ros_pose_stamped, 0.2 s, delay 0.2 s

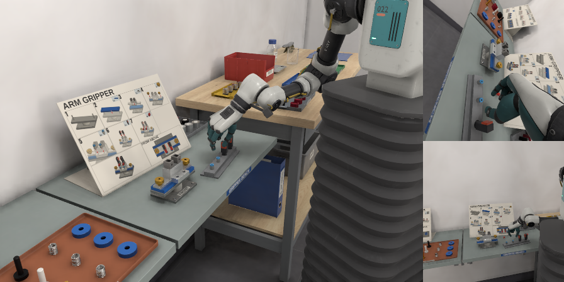R 321 -372 79, 3 -31 -95, 100 8 0, 16, tips 15 25 124, 15 68 125, 6 44 75, -10 40 66, -21 39 60. Base. Camera 914 570 591, -47 -78 -41, -86 52 -1
pose: {position: {x: 0.3211, y: -0.3717, z: 0.0790}, orientation: {x: 0.670, y: 0.726, z: -0.106, w: 0.115}}
gripper: {position: 0.0160}
thumb: {thumb_x: 0.0151, thumb_y: 0.0251, thumb_z: 0.1241}
index: {index_x: 0.0154, index_y: 0.0684, index_z: 0.1253}
middle: {middle_x: 0.0063, middle_y: 0.0437, middle_z: 0.0745}
ring: {ring_x: -0.0099, ring_y: 0.0403, ring_z: 0.0662}
little: {little_x: -0.0209, little_y: 0.0389, little_z: 0.0600}
base: {forward: 0.0000, left: 0.0000, turn_left: 0.000}

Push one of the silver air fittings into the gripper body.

pose: {position: {x: 0.3245, y: -0.3727, z: 0.0541}, orientation: {x: 0.667, y: 0.729, z: -0.105, w: 0.116}}
gripper: {position: 0.0159}
thumb: {thumb_x: 0.0153, thumb_y: 0.0251, thumb_z: 0.1239}
index: {index_x: 0.0157, index_y: 0.0680, index_z: 0.1250}
ring: {ring_x: -0.0100, ring_y: 0.0403, ring_z: 0.0662}
little: {little_x: -0.0206, little_y: 0.0389, little_z: 0.0601}
base: {forward: -0.0001, left: 0.0000, turn_left: 0.000}
